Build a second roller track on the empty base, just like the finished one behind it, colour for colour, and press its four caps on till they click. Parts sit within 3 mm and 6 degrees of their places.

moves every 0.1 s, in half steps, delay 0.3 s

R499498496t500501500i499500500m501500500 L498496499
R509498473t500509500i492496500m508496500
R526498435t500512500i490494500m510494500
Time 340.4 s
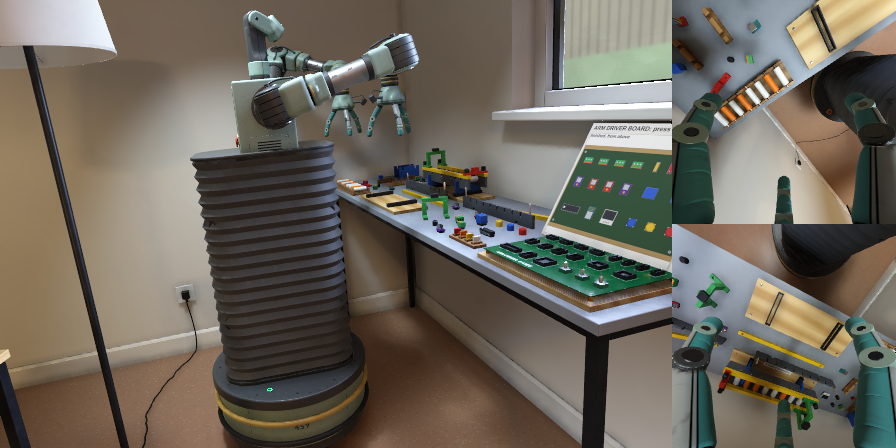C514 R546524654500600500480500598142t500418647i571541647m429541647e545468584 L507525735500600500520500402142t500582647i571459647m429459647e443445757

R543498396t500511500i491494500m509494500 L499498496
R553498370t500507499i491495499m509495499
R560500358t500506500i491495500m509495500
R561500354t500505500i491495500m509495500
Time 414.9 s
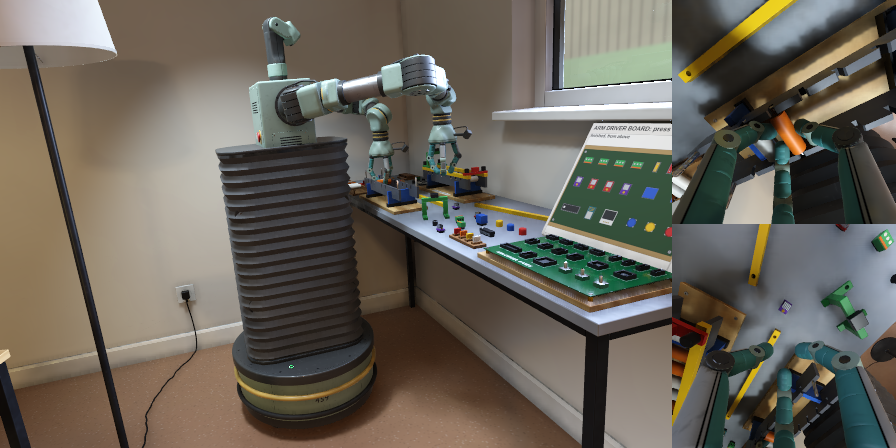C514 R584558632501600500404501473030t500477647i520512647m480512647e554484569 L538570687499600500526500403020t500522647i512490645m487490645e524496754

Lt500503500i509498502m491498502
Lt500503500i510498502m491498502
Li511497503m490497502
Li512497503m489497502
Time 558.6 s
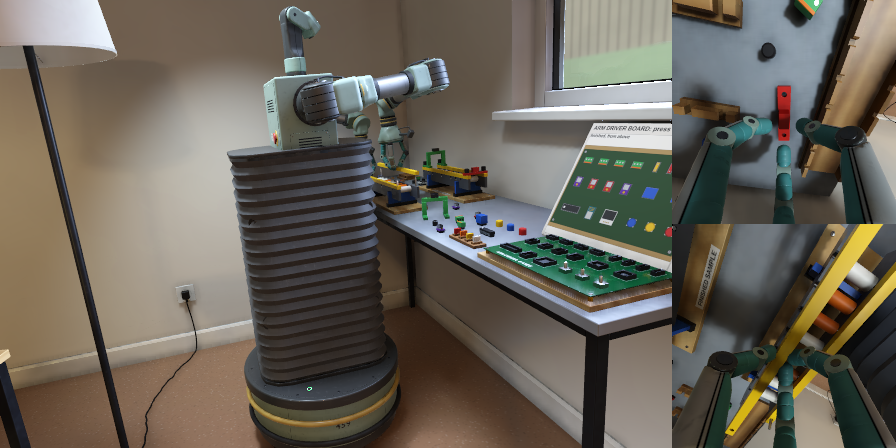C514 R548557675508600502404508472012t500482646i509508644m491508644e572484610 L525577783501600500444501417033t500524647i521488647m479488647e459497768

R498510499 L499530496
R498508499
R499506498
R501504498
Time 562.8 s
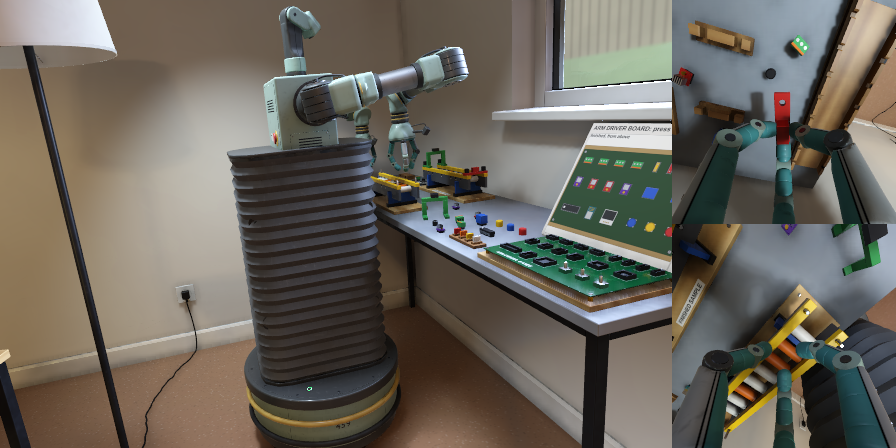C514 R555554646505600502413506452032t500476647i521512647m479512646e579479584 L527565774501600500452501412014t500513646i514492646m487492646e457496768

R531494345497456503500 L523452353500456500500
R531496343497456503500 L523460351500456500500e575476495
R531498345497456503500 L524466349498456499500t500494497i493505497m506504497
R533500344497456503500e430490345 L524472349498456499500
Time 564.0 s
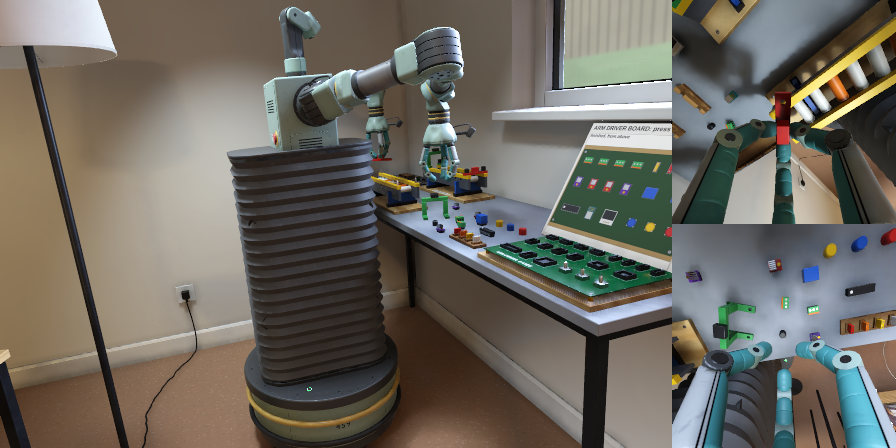C514 R571554577501600501458501409032t500476647i521512647m479512646e556477512 L539548708501600501515501401014t500513646i514492646m488492646e492490763

L524496349498454499500m511507494
L524498349498454499500t500489495i487509493m512507494
R498496501 L524498347498456499500
L524500347498458499500m511506494
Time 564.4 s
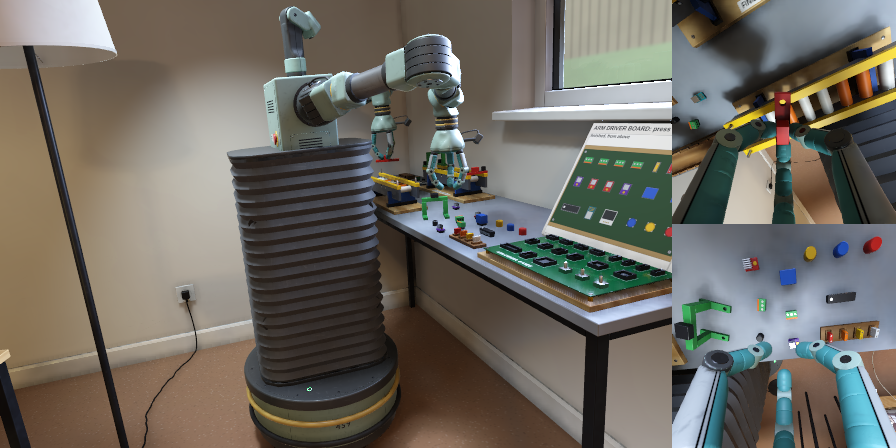C514 R573558567500600500464500407032t500476647i521512647m479512646e549480504 L543547685502600501538501407013t500513646i514492646m488492645e514491751

L524502347498464499500t500490495i488508494m510506495
L522508349498468499500t500491495i489507494m509506495
L521514352499474498500t500491496i490507495m508505496
L520522371499478498500t500492496
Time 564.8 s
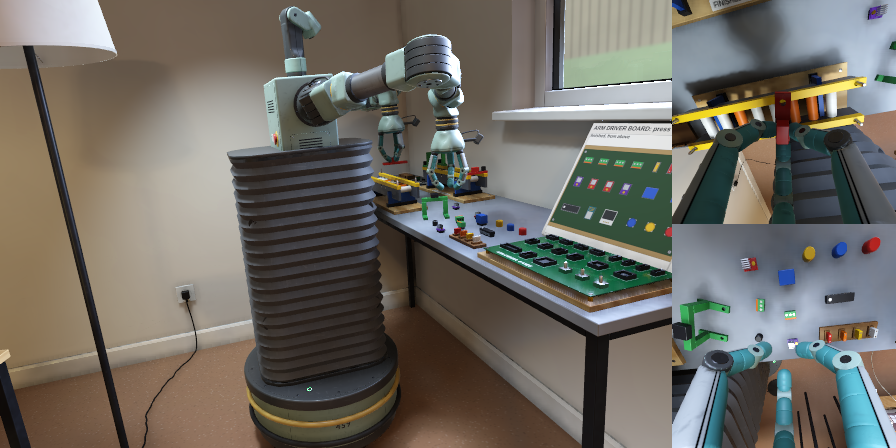C514 R573558567500600500464500407032t500476647i521512647m479512646e549481503 L548547662502600501558500418013t500513646i514492646m488492646e534493733

L515534399499484498500m507505496e539538397
L507534434498488499500i491506495m507504496
L501526467
Lt500493496
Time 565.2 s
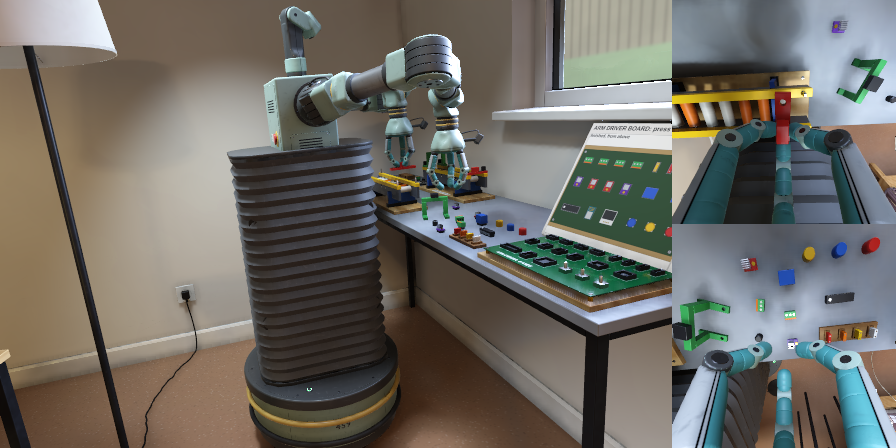C514 R573558567500600500464500407032t500476647i521512647m479512646e549480504 L551550640502600502569500427013t500513646i514492646m488492646e547496711

Lm506504497
hold
Lt500491496i490507494m508505496
R498498501 Lt500490495i489508493m509506495
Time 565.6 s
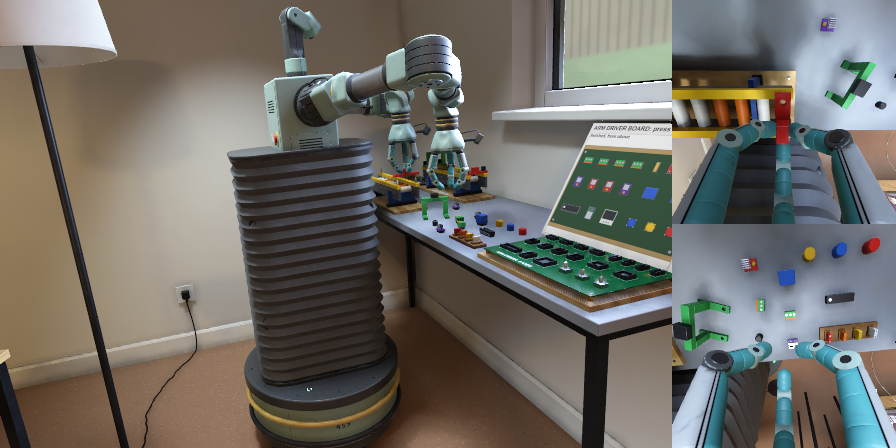C514 R573558567500600500464500407032t500476647i521512647m479512646e549481504 L552554634502600501571499430013t500513646i514492646m488492646e549501703

Li488508493m510506495
hold
R497498505 L497498505
hold
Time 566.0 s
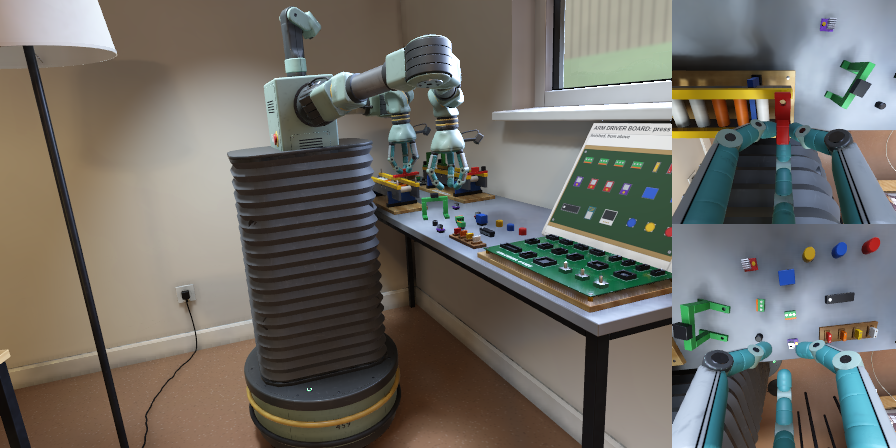C514 R573558567500600500464500407032t500476647i521512647m479512646e549481504 L552554634502600501571499430013t500513646i513492646m488492646e549501703

R497496505
hold
hold
hold
L498504501
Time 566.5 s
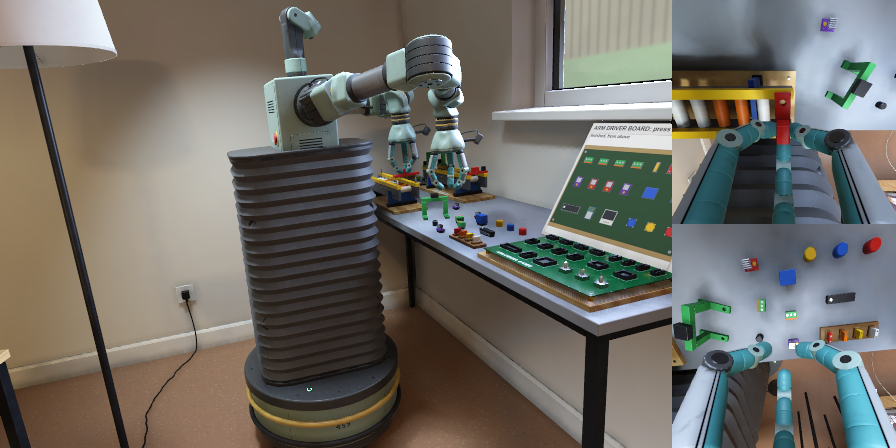C514 R573558567500600500464500407032t500476647i521512647m479512646e549480504 L552554634503600501571499430013t500513646i513492646m488492646e549501703

L498512501499500498500
L498520501
L498524501i489508494m509505495
L498518501
hold
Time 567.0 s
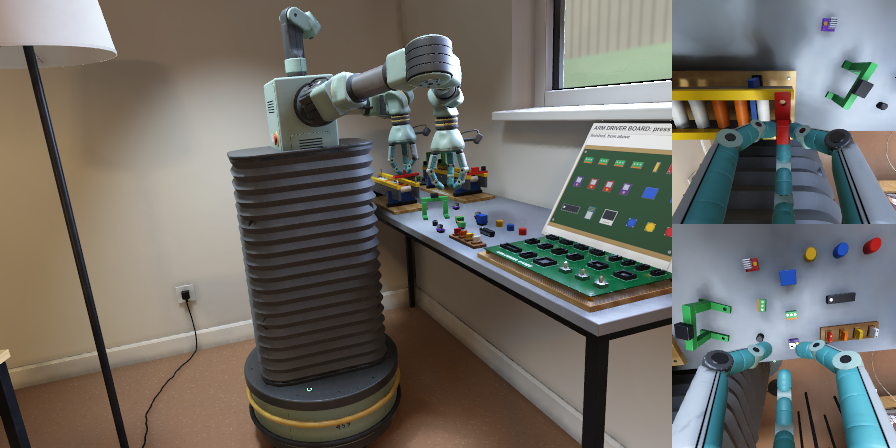C514 R573558568500600500464500407032t500476647i521512647m479512646e549480504 L552555634503600501571498430013t500513646i513492646m488492646e549502703

L496504501
hold
hold
hold
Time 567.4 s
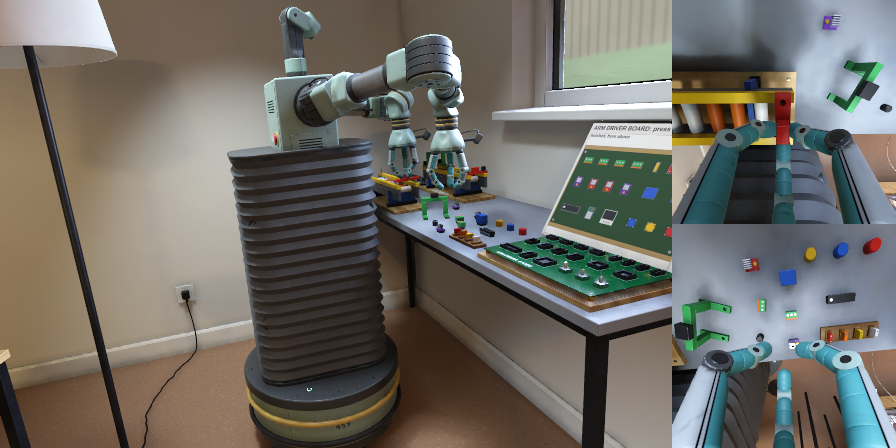C514 R573558568500600500464500407032t500476647i521512647m479512646e549480504 L552558634503600500571498430013t500513646i514492646m488492646e549504703

L498504501
L498510501
L498514501
L498514501
L498510501
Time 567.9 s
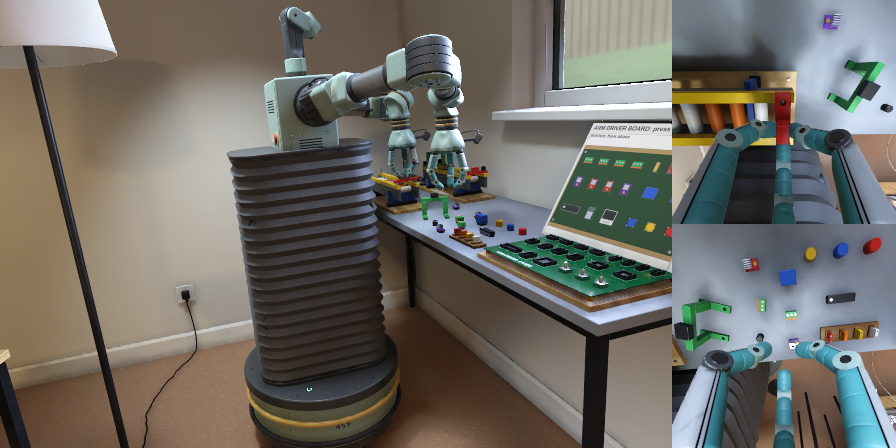C514 R573558568500600500464500407032t500476647i521512647m479512646e549480504 L552559634503600500571498430013t500513646i514492646m488492646e549504703

hold
hold
hold
Rt500502499i499499499 Lt500492497i491506496m506504497
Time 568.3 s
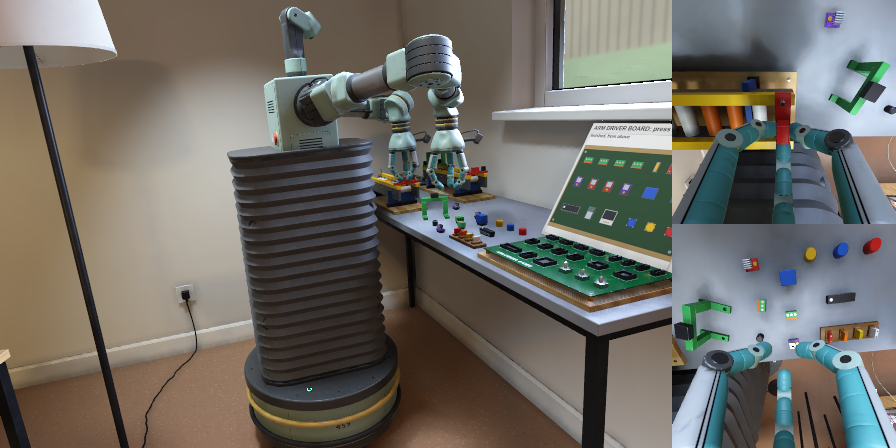C514 R573558568500600500464500407032t500476647i521512647m479512646e549480504 L552561634503600500571498430013t500513646i514492646m488492646e549506703

Rt500501499i499499500m501499500 Lt500497499i497502499m502501499
Lt500501500i501500500m499500500
Lt500502500i502499500m498499500
Lt500503500i503499500m497498500
Lt500504500i503498500m496498500
Lt500508500i506497500m492496501
Li503498500m491495501
Li502499500m490495502
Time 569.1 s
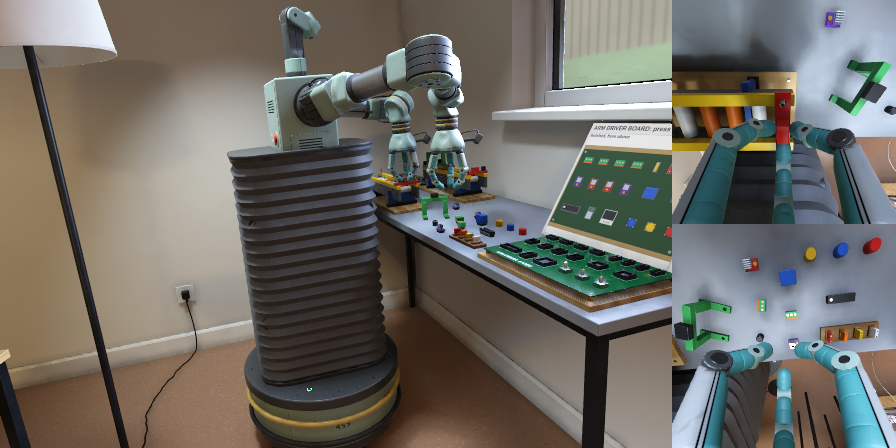C514 R573558568500600500464500407030t500477646i520511647m480512646e549480504 L552561634503600500571498430018t500516646i517490646m487492645e549506703

Lm491496502
R495498505 L496496501m491496502
R483502521 L496484501t500501500m491496503
R470508541 L497470497500502500500m491496503
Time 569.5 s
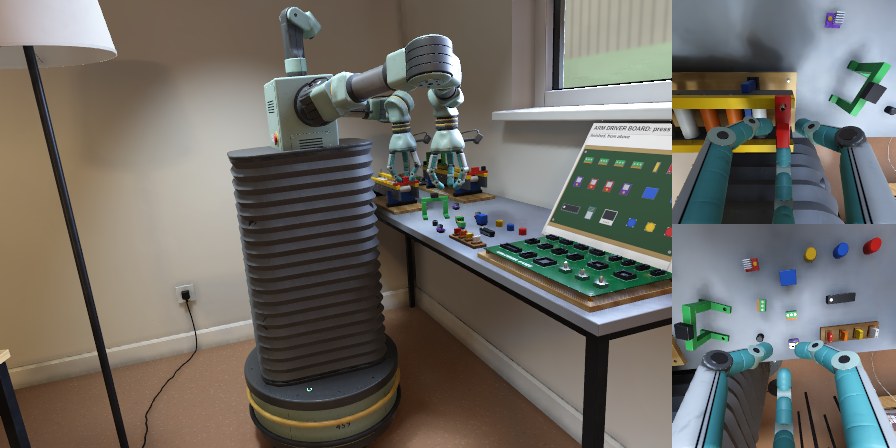C514 R573558568500600500464500407030t500477646i520511647m480512646e549480504 L552561634503600500571498430029t500523646i520488646m482489645e549506703

R459528556 L509462481500516500500
R455550564500498500500 L525460460501532502500m495497502
R459576556 L542470441502552501500m501500500
R468592544 L551482427501568502500m505502499
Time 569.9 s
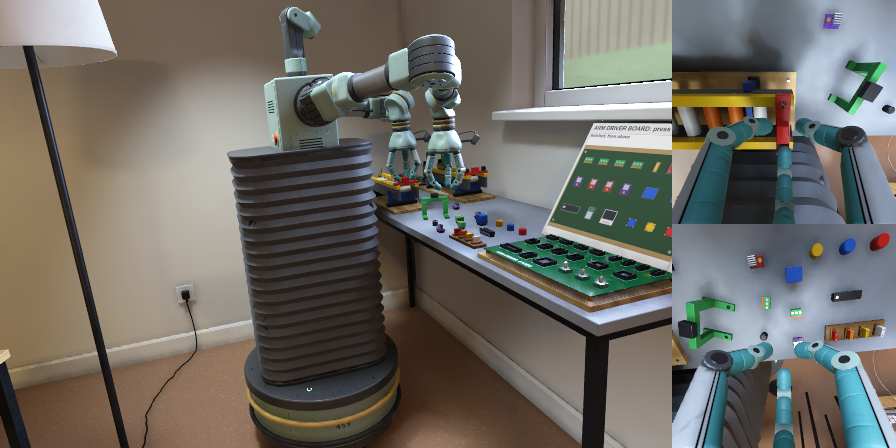C514 R571559571501600500464500407030t500477646i520511647m480512646e551480505 L552559633503600500571498430034t500524646i520488646m476487647e549505703

R478592527 L556492421501580502500m506503498
R487580514 L557500417501586502500m504502499
R493554506 L557510419501588502500e512484412
L554522422498584501500
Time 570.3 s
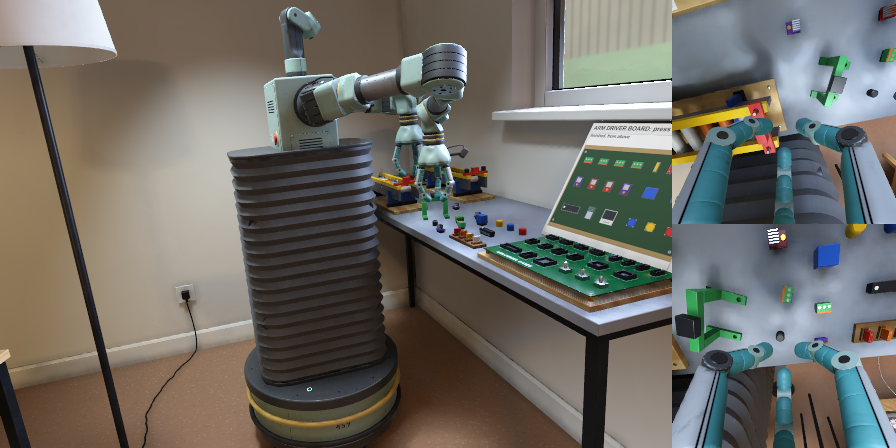C514 R565570579500600500465500406030t500477646i520511647m480512646e559485513 L558555625502600501550500414034t500524646i520488646m476486647e551499696

L543542437498570501500
L529554455498552501500
L516546475498532501500
R497498503
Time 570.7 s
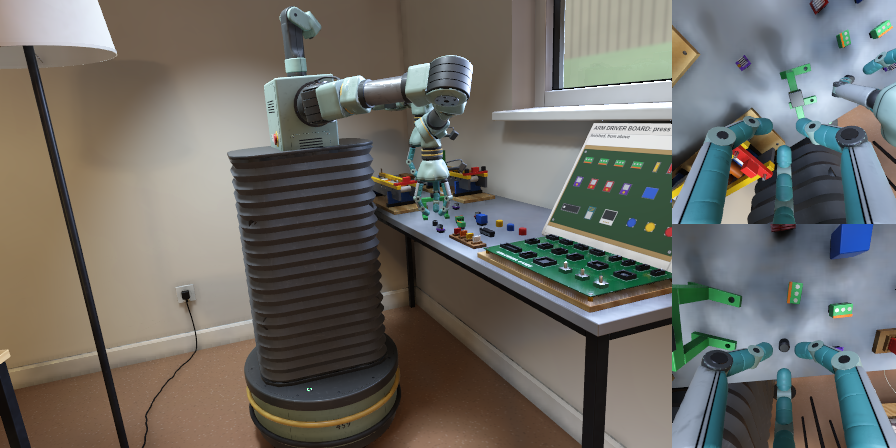C514 R565579580500600500465500406030t500477646i520511647m480512646e562491516 L567557612500600501508501400032t500524646i520488646m479488647e553495682

L501510498
hold
hold
hold
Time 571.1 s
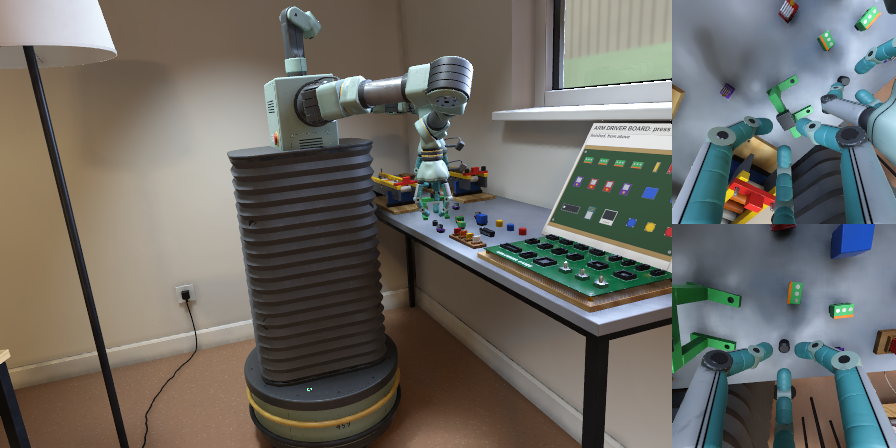C514 R565579580500600500465500406030t500477646i520511647m480512646e562491516 L570564608500600500490500401032t500524646i520488646m479488647e553498676

L498512501t500503500i503498500m498499500
L498526501501500498500
L498540501
L498544501m499499500
L496534501
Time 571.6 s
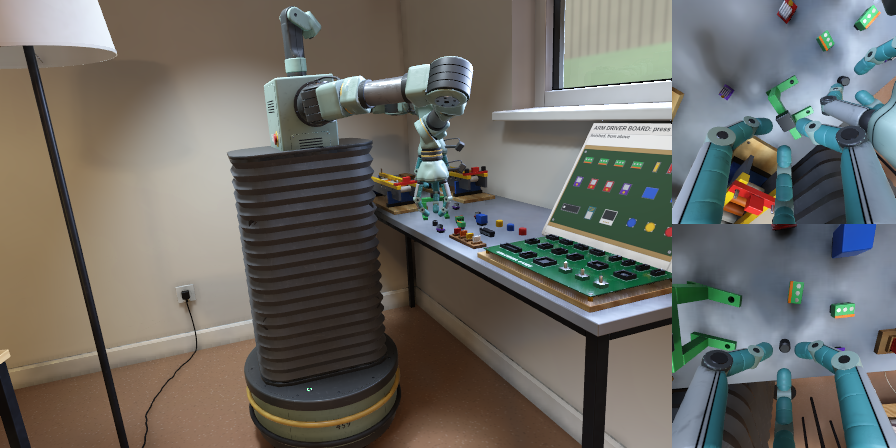C514 R564579580500600500465500406030t500477646i520511647m480512646e562491516 L570564608500600500489500401033t500525646i521488646m478488647e553499676

R499496502500498500500
Rt500500501
Lt500501501
hold
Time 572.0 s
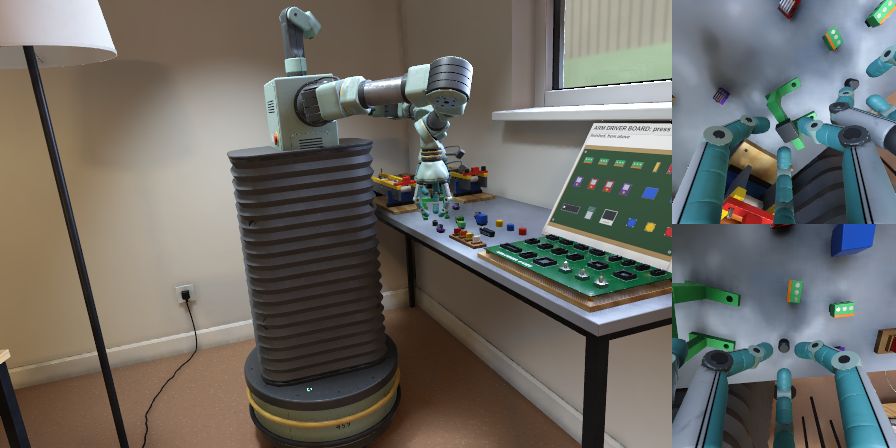C514 R564580580500600500465500406030t500477646i520511647m480512646e562492516 L571571608501600500490500401037t500526646i523486647m477487647e553503676

Rt500499500
Lt500496500i497502500m504502500
Rt500498500 Lt500494500i496503500
Lt500494500m504503500
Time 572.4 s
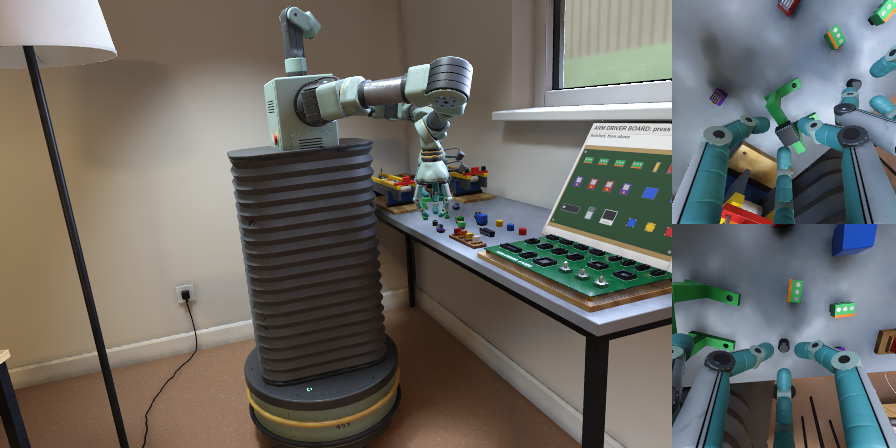C514 R564580580500600500465500406029t500478647i520511647m480512646e562492516 L571572608501600499490499401038t500526647i523486647m477487647e553504676

Lt500495500i496502500m504503500
L498498501i496502500m504503500
Li499500499m501501499
Lt500494497i493504496m507504496
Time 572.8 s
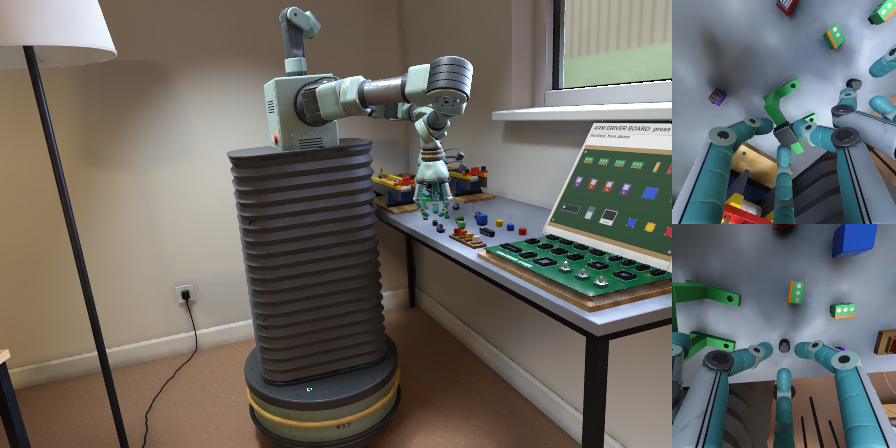C514 R564579580500600500465500406030t500476647i520511647m480512646e562491516 L570572608501600500489500401027t500520647i520489647m481489647e553504676

Lt500490495i488507494m513507493
R499494498t500501500 Lt500489494i486508493m514508493
R509472487 L499496502t500489494i485508492m515508492
R520444472500502500500 L499492504t500489495
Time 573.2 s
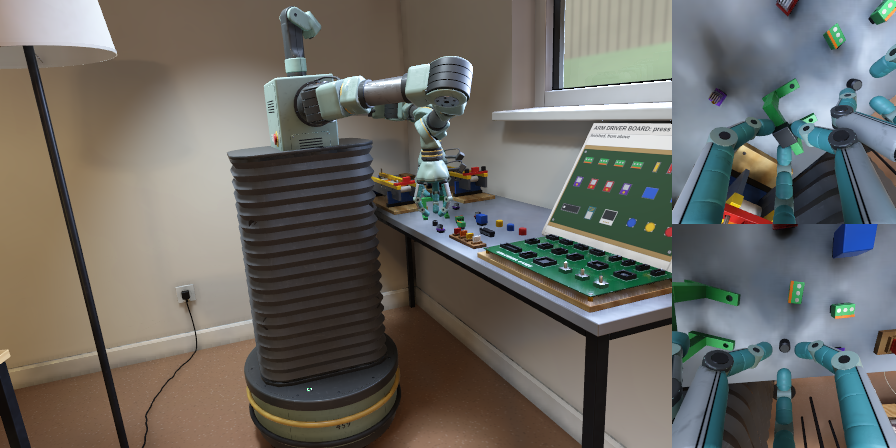C514 R564579580500600500465500406030t500476647i520511647m480512646e562491516 L570572608501600500489500401023t500517646i518490646m482490646e553504675

R531416454 L497478505498496499500i485509492m516509492
R537398445 L497458505498492499500
R537398445500502500500 L496430507498478501500
R533408452e452458461 L493406514500462500500e502454516
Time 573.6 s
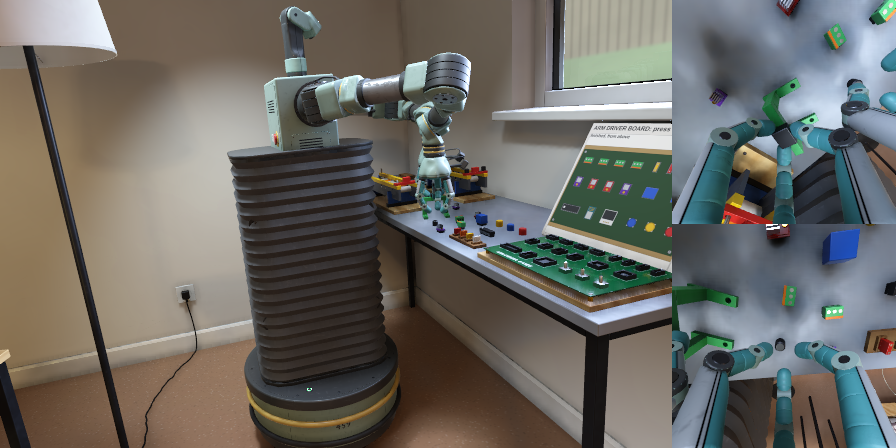C514 R566575578500600500465500406030t500477647i520511647m480512646e560490514 L571572608501600500489500401022t500516646i517490646m483490646e553503675

R520436468 L487386530501442502500
L481380546501426502500
L475388561501414502500
L472404567501408502500
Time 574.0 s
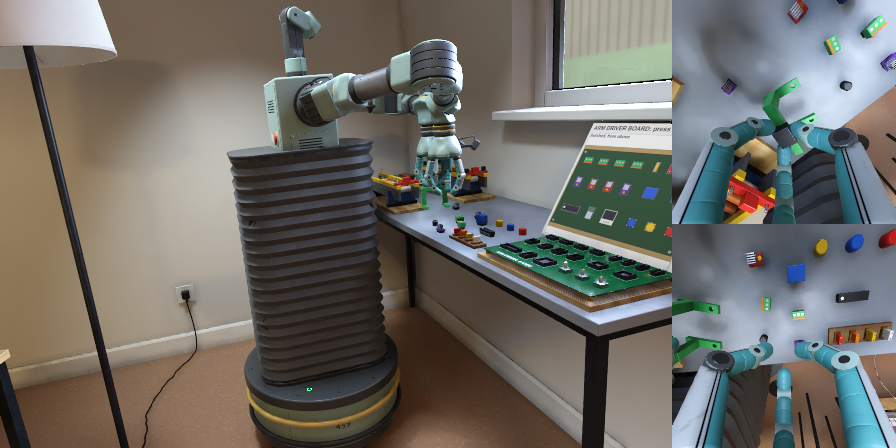C514 R572561569500600501464501407030t500477647i520511647m480512646e551483506 L570562609501600500501500400022t500517646i518490646m483490646e553499677

L469422572501404502500
L467434577501404502500e488488573
L466444581500402500500e486496574
L465450586500402500500e484506579
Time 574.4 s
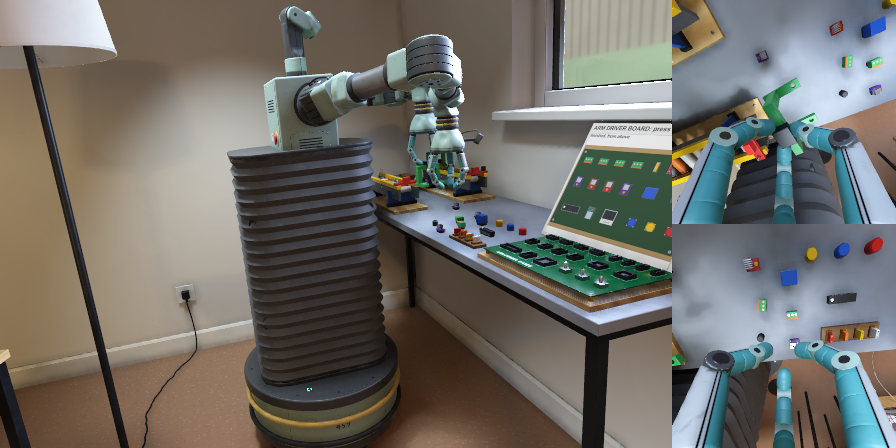C514 R573558568500600500464500407030t500477647i520511647m480512646e549480504 L567546618500600500544499410022t500517646i518490646m483490646e553491685

R498496501 L464458590501402502500
L462464593501402502500
L461472593501402502500
L461476593501402502500
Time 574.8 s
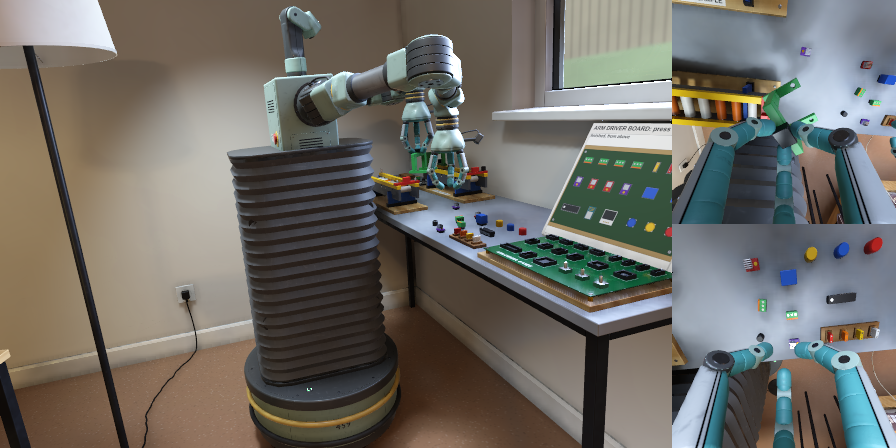C514 R573558568500600500464500407030t500477647i520511647m480512646e549480504 L562538630501600499582499443022t500517646i518490646m483490646e551489697

L461480595501402502500
L461482595501402502500
L462484597502402501500
L461488595502402501500
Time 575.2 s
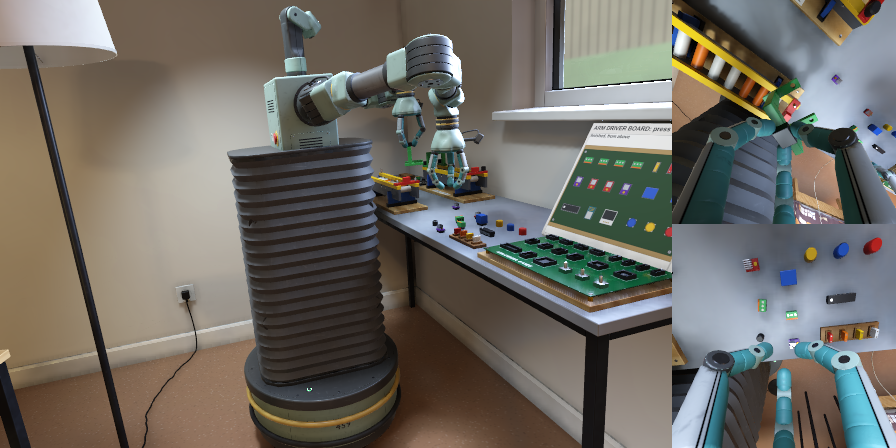C514 R573558568500600500464500407030t500477647i520511647m480512646e549480504 L557533643500600499600500491022t500517646i518490646m483490646e547491709

L460490598502402501500i485507493m515508492
L459492596501402502500e444514585
L460494598500402500500e436504587
L459496596501402502500e431502584
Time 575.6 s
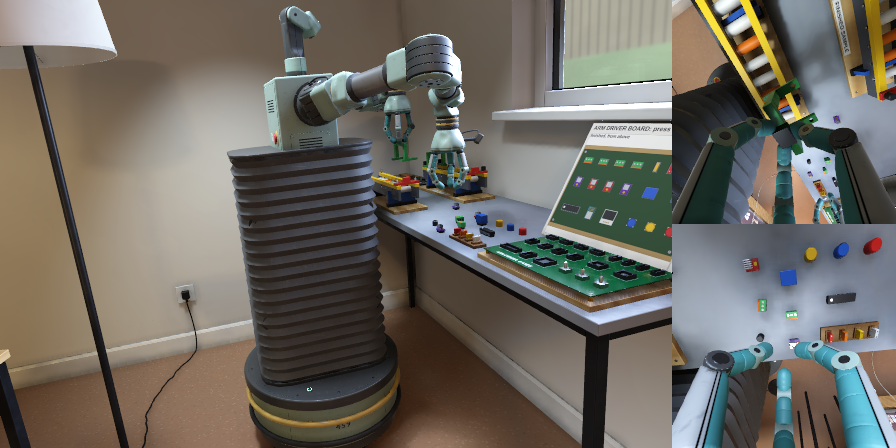C514 R573558568500600500464500407030t500477647i520511647m480512646e549480504 L551531658500600499591500541022t500517646i518490646m483490646e541494722

L460498598501402502500
L460502598501402502500e420508581
L458504600502402501500e412512583
L457510604502404501500e404516581
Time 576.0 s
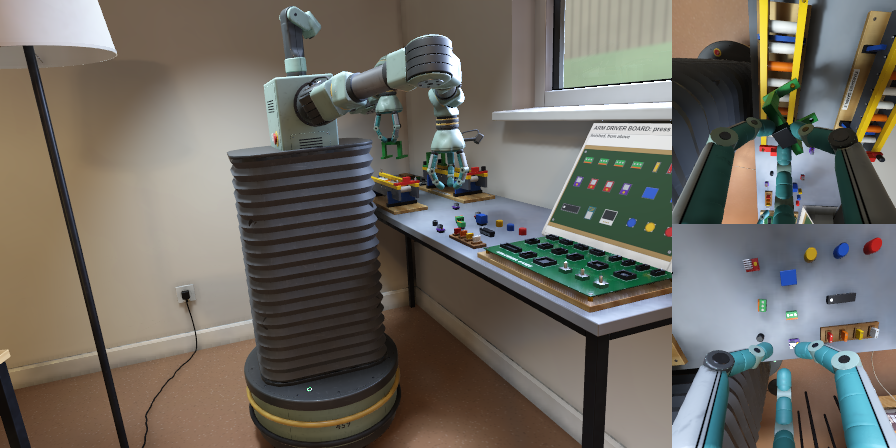C514 R573558568500600500464500407030t500477647i520511647m480512646e549480504 L546531672500600499560501580022t500516646i517490646m483490646e532495735

L454520614502408501500e388526584
L452534616500418500500e373536581
L458550598500434500500
L469556570500450500500
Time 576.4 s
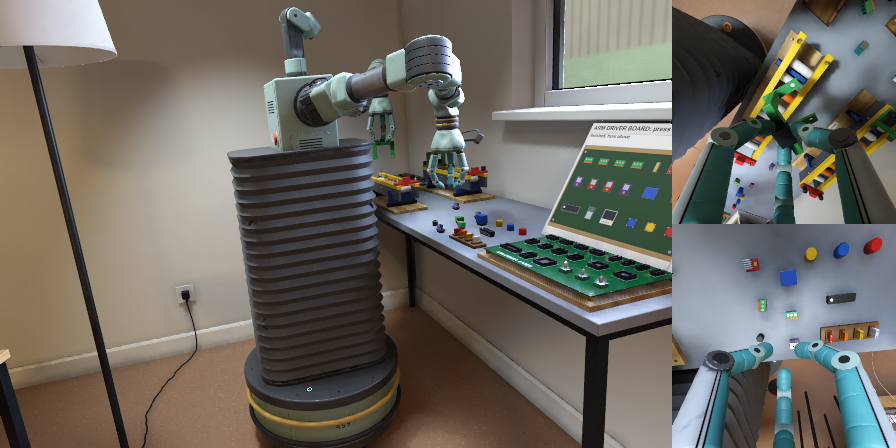C514 R573558568500600500464500407030t500477647i520511647m480512646e549481504 L540532688499600499513501599022t500516646i517490646m483490646e519497748

L481546538502470499500
hold
L497510505502494499500
hold
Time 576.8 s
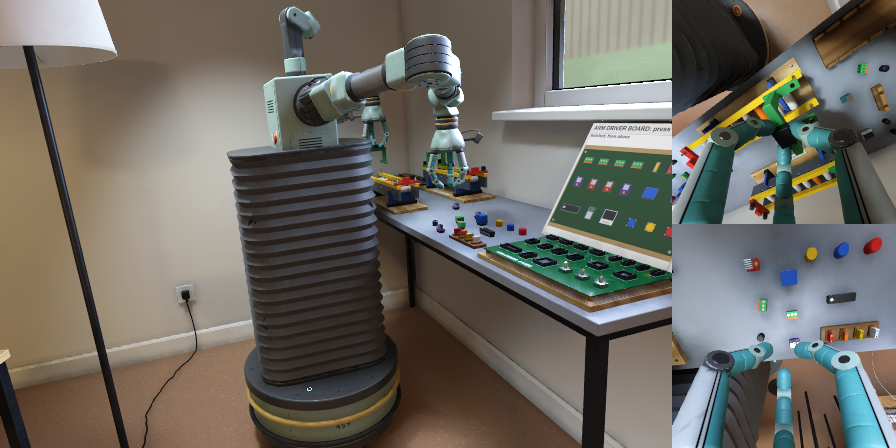C514 R573558568500600500464500407030t500477647i520511647m480512646e549480504 L534539702500600499478501597022t500516646i517490646m483490646e502503758

hold
hold
R498498501
hold
L498498499
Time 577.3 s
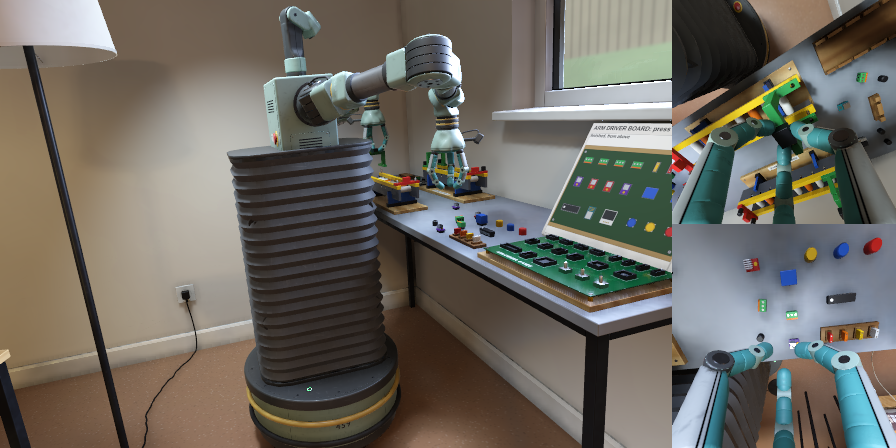C514 R573558568500600500464500407030t500477647i520511647m480512646e549480504 L534542703500600500473500596022t500516646i517490646m483490646e499505760

R499498498 L499498496
hold
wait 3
L497506503498502499500
L497514503
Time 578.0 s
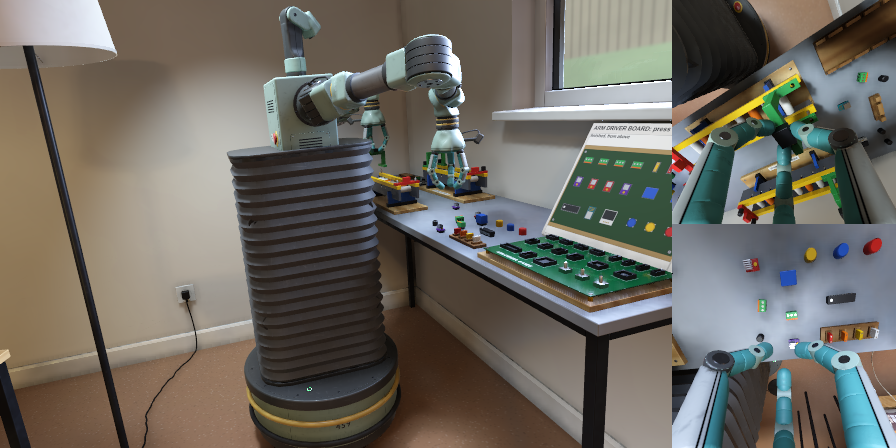C514 R573558568500600500464500407030t500477647i520511647m480512646e549481504 L534542703500600500473500596022t500516646i517490646m483490646e499505759

L497522503498502499500
L497524503m516507492
L498518501
L498510501
hold
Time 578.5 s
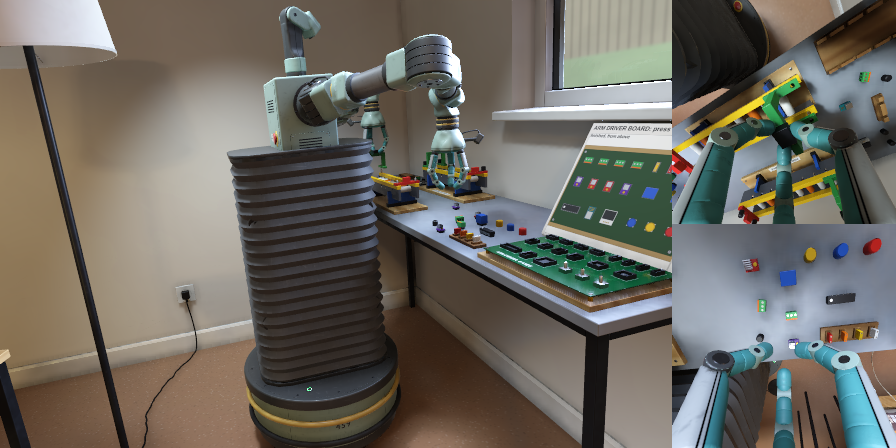C514 R573558568500600500464500407030t500477647i520511647m480512646e549481504 L534544703500600499474501597022t500516646i517490646m483490646e498507760

hold
hold
L498504501
L498510501
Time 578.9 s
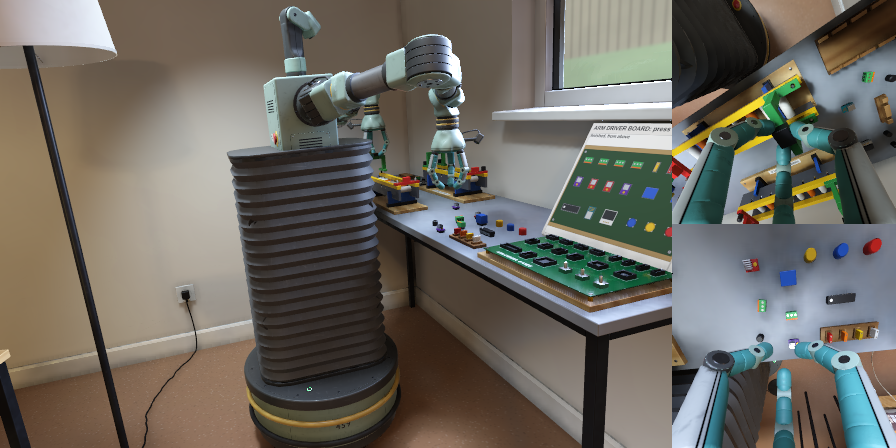C514 R573558568500600500464500407030t500477647i520511647m480512646e549481504 L534546703500600499474502597022t500516646i518490646m483490646e497508760

L498516501
L498516499
Li484508492
hold
L498500501
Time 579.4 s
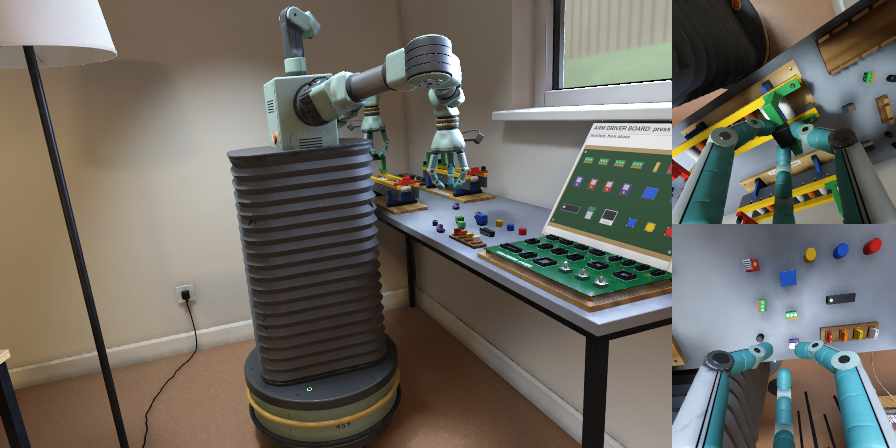C514 R573558568500600500464500407030t500477647i520511647m480512646e549481504 L534548703500600498474502597022t500516646i518490646m483490646e497509760

hold
hold
hold
Lt500492496i488506494m512506494
Lt500497499i496502498m504502498
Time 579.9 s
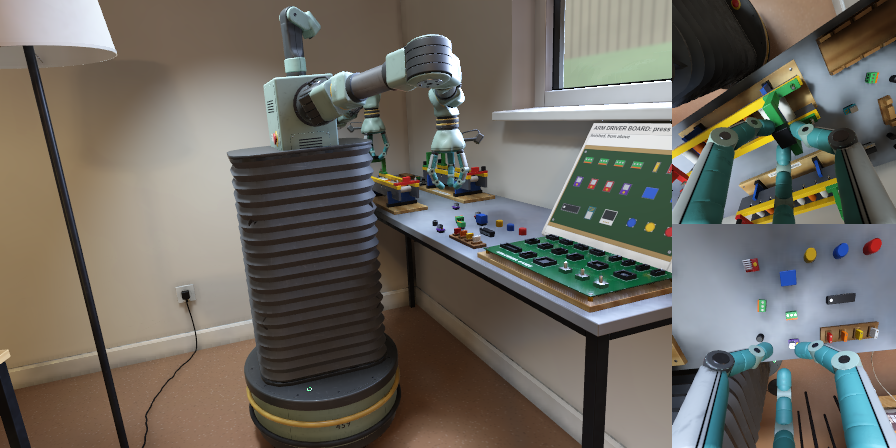C514 R573558568500600500464500407030t500477647i520511647m480512646e549481504 L534549703500600499474502597022t500516646i518490646m483490646e496510760

Lt500501500i501500500m499500500
Lt500502500i502499500m498499500
Lt500503500i502499500m497499500
L498500499t500504500i503498500m497498500
Lt500506500i504498500m496498500
Lt500505500i502499500m498499500
R495498503 L498494501
R484502519 L498480501i500500501
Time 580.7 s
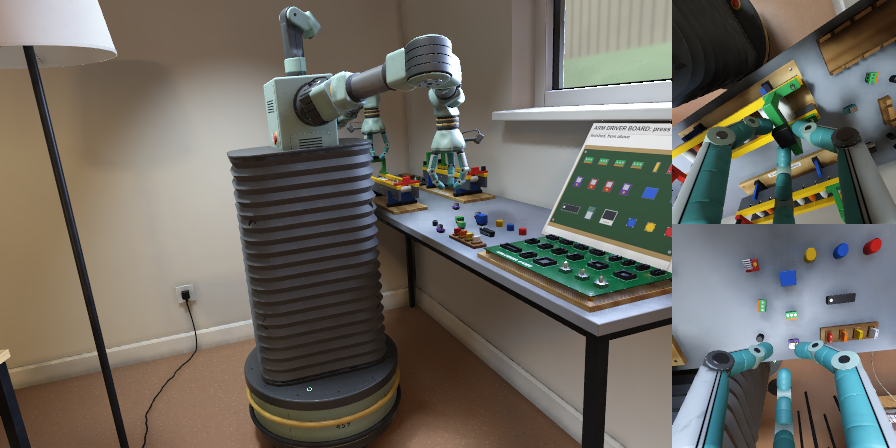C514 R573558568500600500464500407030t500477647i520511647m480512646e549481504 L534549703500600498474502597029t500520646i521488646m480488646e496510760

R471508539 L502464506t500501501m500500501
R459528556 L518458528500498500500
R453550564500498500500 L538462556t500501500
R459576554 L560474587500494500500
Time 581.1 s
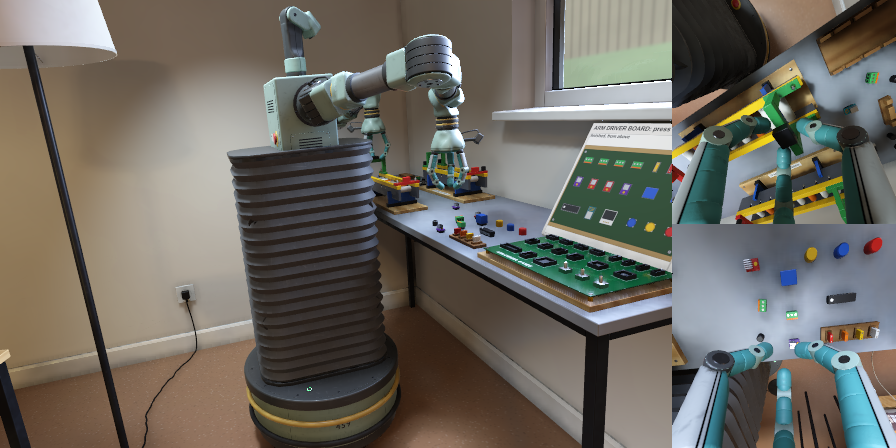C514 R573558568500600500464500407030t500477647i520511647m480512646e549481504 L534549703500600498474502597035t500525646i523487646m478487646e496510760

R468592542 L576486608500492500500
R478594525 L583494619502490499500
R487584514 L587500624502490499500
R493556504 L587506624502490499500
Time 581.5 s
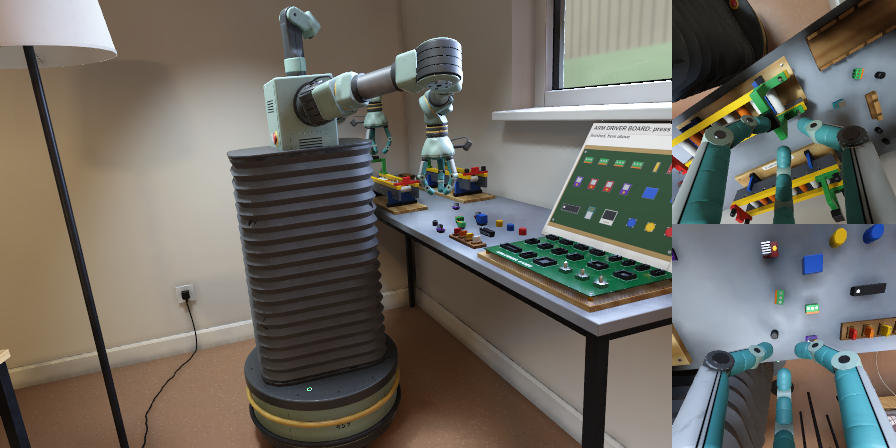C514 R567564577500600500465500406030t500477647i520511647m480512646e557483511 L538543709500600498473502596036t500526647i523487647m478487647e495505761

R496530501 L587512624502488499500
L587520624502488499500
L586530622504488499500
L584542621504488499500
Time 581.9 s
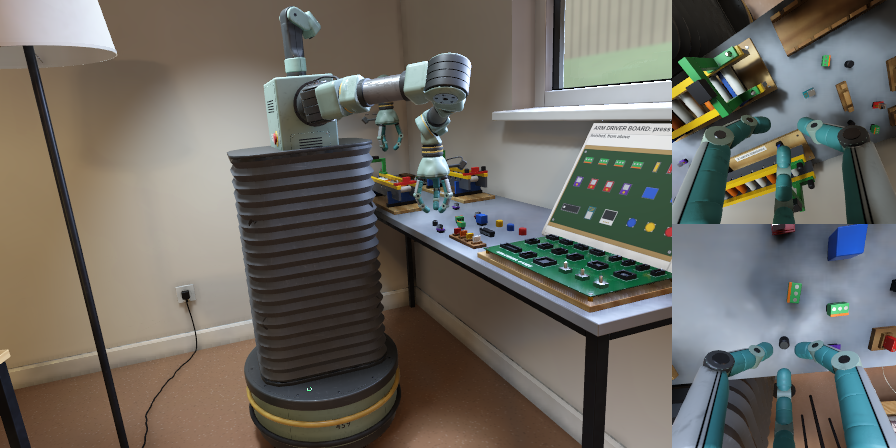C514 R565578580500600500465500406030t500477647i520511647m480512646e561490516 L551543728499600498468502595036t500526646i523487647m478487647e493502762

L582554615504488499500
L576572608504488499500
L569588598504488499500
L556608580501490498500
